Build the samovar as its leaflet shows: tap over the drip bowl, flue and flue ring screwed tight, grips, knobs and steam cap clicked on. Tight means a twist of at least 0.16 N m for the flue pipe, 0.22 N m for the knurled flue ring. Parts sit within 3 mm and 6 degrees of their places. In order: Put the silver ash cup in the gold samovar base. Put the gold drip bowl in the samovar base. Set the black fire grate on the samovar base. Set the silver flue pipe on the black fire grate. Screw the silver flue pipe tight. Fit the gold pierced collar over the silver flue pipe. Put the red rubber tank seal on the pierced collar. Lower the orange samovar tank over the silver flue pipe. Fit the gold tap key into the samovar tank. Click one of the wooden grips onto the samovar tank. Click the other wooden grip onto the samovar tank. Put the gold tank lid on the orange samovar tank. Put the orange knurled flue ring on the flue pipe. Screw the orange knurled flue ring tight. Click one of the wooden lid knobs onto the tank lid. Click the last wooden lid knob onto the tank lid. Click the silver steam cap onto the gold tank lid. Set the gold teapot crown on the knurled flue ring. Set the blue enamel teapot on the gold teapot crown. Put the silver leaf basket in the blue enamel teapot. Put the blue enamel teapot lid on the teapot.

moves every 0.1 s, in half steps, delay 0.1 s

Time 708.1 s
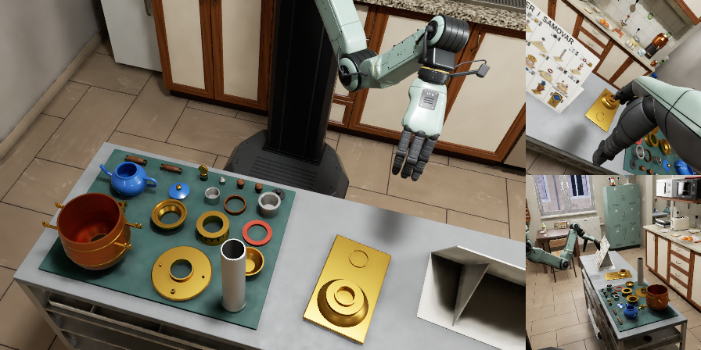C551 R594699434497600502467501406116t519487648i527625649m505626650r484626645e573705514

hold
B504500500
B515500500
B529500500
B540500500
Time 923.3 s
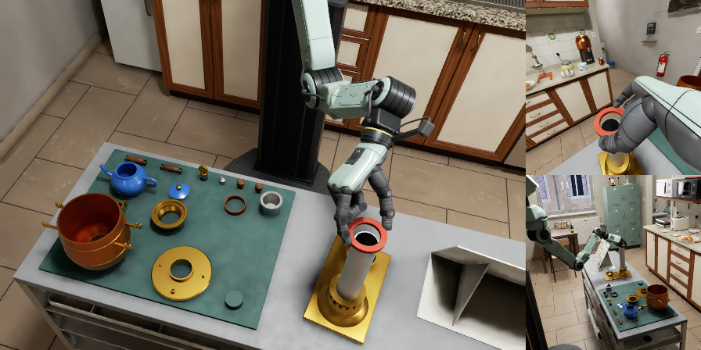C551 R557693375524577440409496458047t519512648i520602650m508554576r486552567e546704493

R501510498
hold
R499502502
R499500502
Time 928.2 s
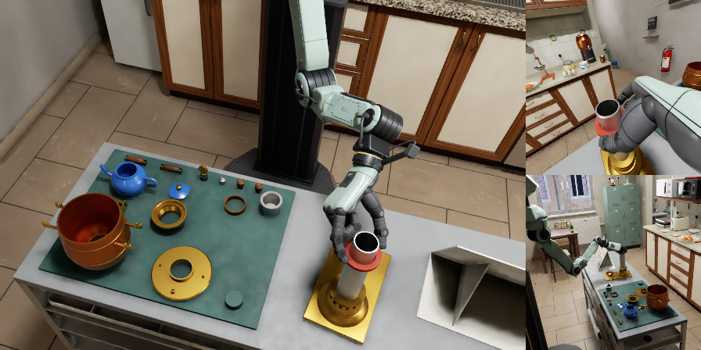C551 R558709375527572436409496458047t519512648i520602650m508554576r486552567e543711502

R501524498
R500530500
R500536500
R500540500
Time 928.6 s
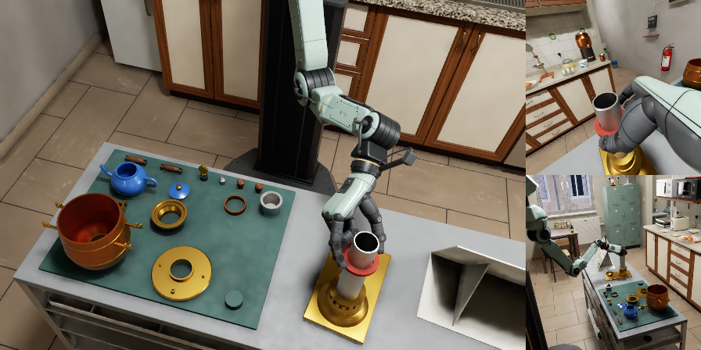C551 R558715375527572436409496458047t519512648i520602650m508554576r486552567e543712503

R499540502
R499542502
R499542502
R497540501
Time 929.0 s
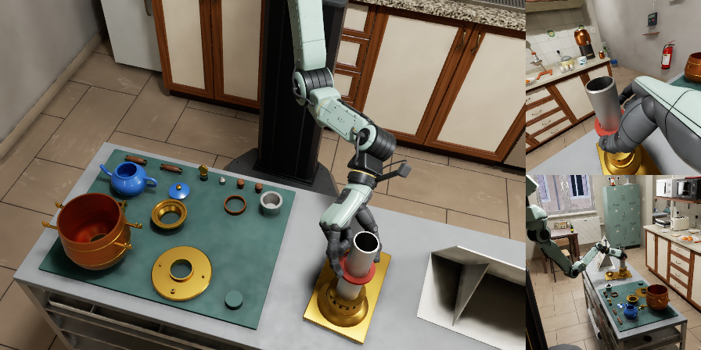C551 R558724375527572436409496458047t519512648i520602650m508554576r486552567e542713506

R498540499
R500542500
R499540502
R501538503
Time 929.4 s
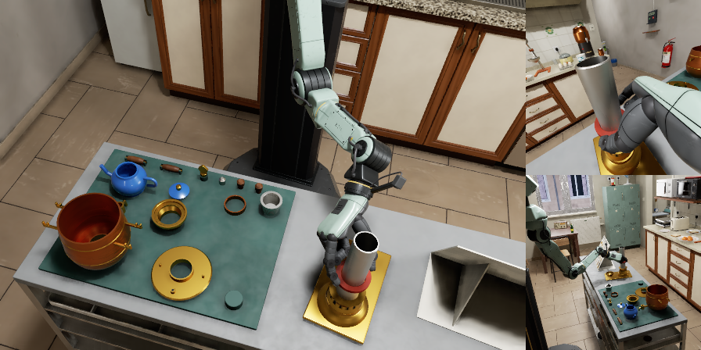C551 R558735375527572436409496458047t519512648i520602650m508554576r486552567e541715509

R502536501
R502534501
R500530500
R500524500
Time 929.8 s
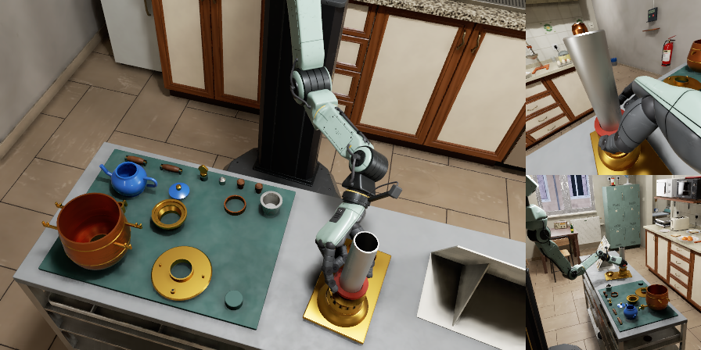C551 R558742375527571435409496458047t519512648i520602650m508554576r486552567e541715510

R500520500
R500516500
R500512500
R500508500
